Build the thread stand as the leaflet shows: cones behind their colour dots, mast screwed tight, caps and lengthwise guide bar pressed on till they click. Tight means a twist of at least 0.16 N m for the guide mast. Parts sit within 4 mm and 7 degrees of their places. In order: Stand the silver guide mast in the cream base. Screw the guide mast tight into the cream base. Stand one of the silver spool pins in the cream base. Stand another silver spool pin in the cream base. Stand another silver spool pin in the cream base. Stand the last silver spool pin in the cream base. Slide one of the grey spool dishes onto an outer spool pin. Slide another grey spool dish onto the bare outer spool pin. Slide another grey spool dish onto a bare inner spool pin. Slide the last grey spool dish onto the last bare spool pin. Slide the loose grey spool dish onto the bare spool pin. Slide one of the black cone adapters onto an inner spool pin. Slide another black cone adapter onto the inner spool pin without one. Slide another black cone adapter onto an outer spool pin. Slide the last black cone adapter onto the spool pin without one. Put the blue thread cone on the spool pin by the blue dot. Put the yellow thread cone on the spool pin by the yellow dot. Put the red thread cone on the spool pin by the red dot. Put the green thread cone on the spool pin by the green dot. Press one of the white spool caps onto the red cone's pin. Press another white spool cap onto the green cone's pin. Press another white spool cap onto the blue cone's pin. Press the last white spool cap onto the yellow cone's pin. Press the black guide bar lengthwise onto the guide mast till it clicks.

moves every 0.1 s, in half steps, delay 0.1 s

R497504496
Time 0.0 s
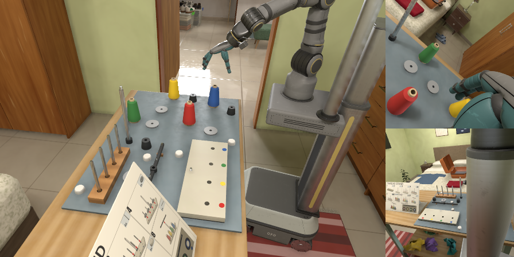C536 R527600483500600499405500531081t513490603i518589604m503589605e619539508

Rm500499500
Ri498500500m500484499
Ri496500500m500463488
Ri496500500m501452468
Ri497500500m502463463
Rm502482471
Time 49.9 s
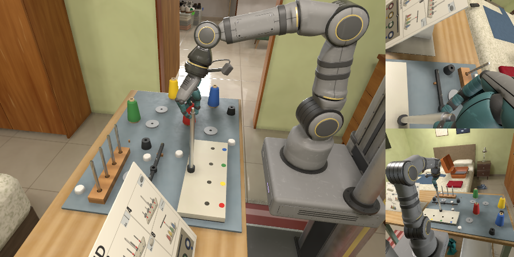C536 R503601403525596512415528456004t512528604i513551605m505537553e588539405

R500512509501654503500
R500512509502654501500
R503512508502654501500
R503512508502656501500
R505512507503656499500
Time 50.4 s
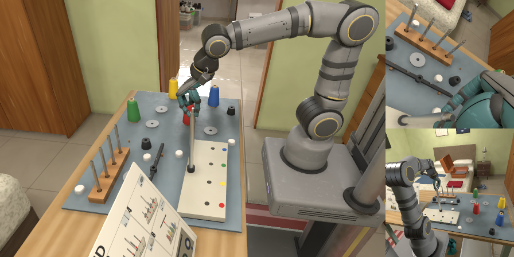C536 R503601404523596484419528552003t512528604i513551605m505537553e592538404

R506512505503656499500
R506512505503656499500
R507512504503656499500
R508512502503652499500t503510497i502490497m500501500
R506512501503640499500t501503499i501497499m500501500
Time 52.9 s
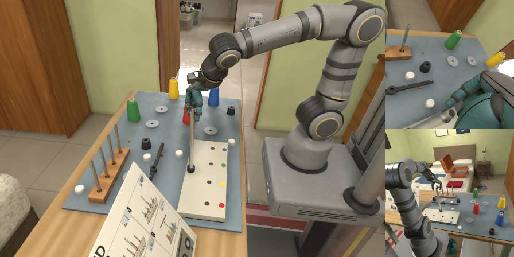C536 R503602404495597475449519584026t513513605i513566605m505536562e596538404

R496512505492368521500
R495512506488370521500
R493512505485372517500
R493514505482372514500
R491514505479370512500
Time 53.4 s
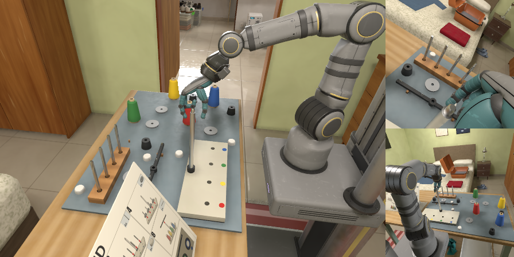C536 R504602404510595470402514511026t513513605i513566605m505536562e602539411

R488510501475366510500
R486506497474362507500
R485506495473362505500
R487510494474366498500
R493514496477378493500
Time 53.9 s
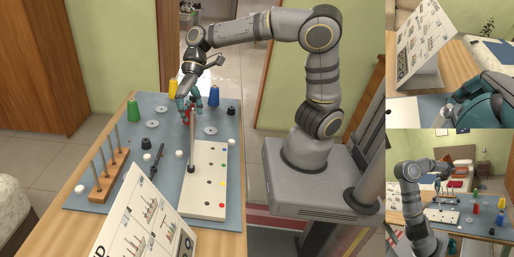C536 R503602404533592477431507428026t513513605i513566605m505536562e575541402

R497516496481398489500
R499524497487424489500e421554512
R501546498493454492500
R500574500495476496500
R501604503
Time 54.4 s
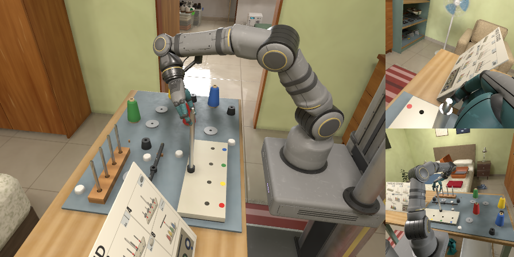C536 R502605404547588492481501402026t513513605i513566605m505536562e553553402

R499630502
R499652502
R500664500
R502668501e453556495
R502658501e453560495
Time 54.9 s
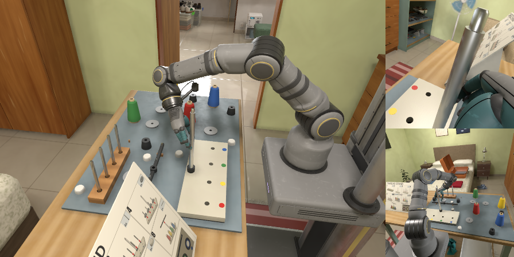C536 R502630404548587492484500401026t513513605i513566605m505536562e546560402

R502640501
R502618501
R502590501
R501566503
hold
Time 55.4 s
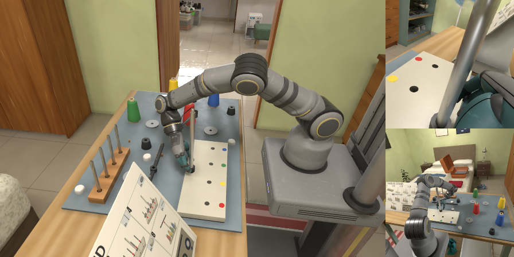C536 R503652404548587492484500401026t513513605i513566605m505536562e538571402

hold
R500516500
hold
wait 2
Rt500505500i500496500
Ri500495500
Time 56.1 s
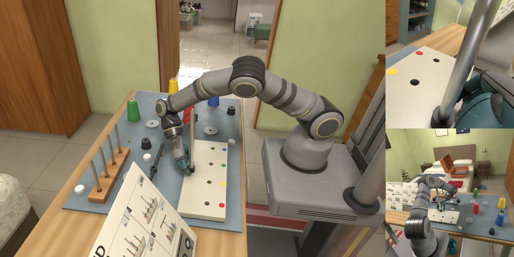C536 R503655404548588492484500401026t513513605i513566605m505536562e537572402

Rt500505500i500495500
Rt500505500i500495500
Rt500505500i500495500
Ri500495500
Rt500505500i500495500
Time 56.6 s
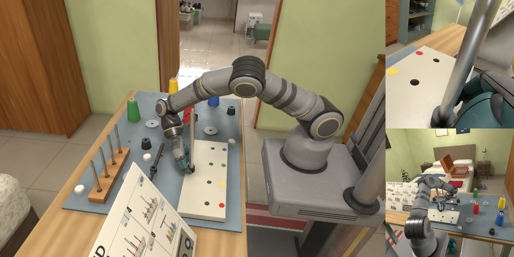C536 R503655404548588492484500401015t513520605i513558605m506536562e537572402

Rt500505500i500500499
R499510502500504500500t500507498i501492498
R501512503500512500500t501516495i502483495m500500498
R501512503500522500500t502524490i504475490m500500497
R500510504500534500500t502524491
R500510504500544500500t502524491i504475490m500500497
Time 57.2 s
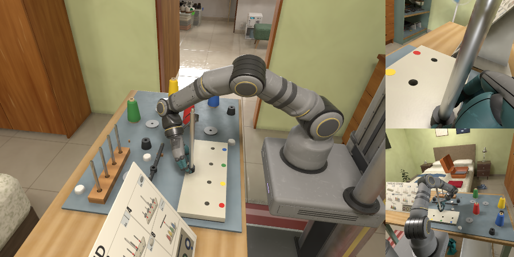C536 R503655404547588490479500402010t513523604i512556605m506536561e538572403

R502510505500550500500m500500497e517474502
R502510505500552500500
R503510504500552500500t505523491m500500497
R504508502497552501500
R504508502497552501500t508522492i497475489m500500497
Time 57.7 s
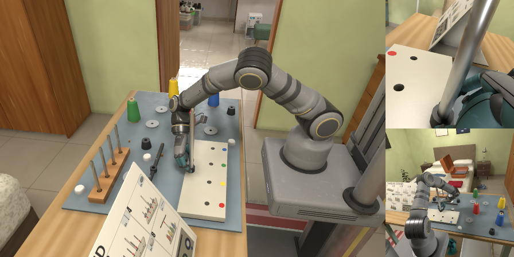C536 R502655404542588476449501414008t509525603i521555606m506536557e541566403

R504510502497548501500
R502510501500542500500t510522492
R500512504500532500500i504476490m500501499
R500512504500520500500
Rt511524491m500501499
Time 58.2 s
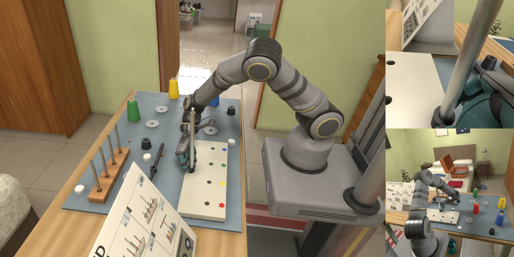C536 R503655404532588464426500433009t509524604i512555605m506537554e546561404

hold
hold
R500510500500510500500
R502510501500516500500
R502510501500522500500
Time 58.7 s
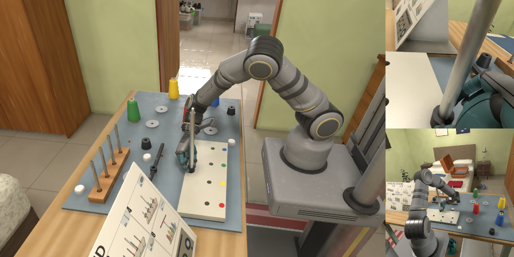C536 R503655404530588463422500437009t510525604i515555605m506538553e546560404

R501510503500522500500t512524491
hold
hold
hold
R500510500499504502500
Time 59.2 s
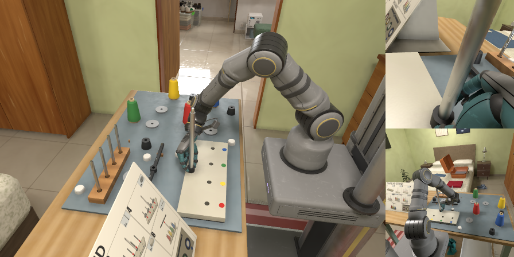C536 R503655404526588460416500446009t510525604i515556606m506538553e548558404

Rt514523491
hold
R500512500498502499500
hold
Rt514524490i502475489
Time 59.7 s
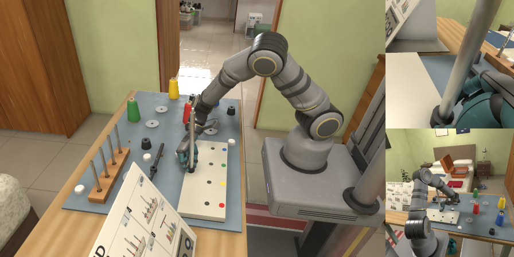C536 R503655404525588460415500447009t510525604i515555606m506538553e548558404

R500510500t511518494i501479492
Rt504506498i500493498
R499508502t499500500i501501500
Rt500499500
Rt501499500i501502500
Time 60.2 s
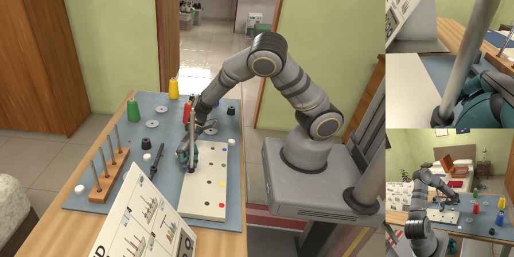C536 R503655404526587459415500447011t510523604i515556606m506538553e548558404

Rt501498500i501502500
Rt501494500i500506500m500500501
Rt502490500i499508500m500499505
Rt502492501i498506500m500500505
Rm500500505
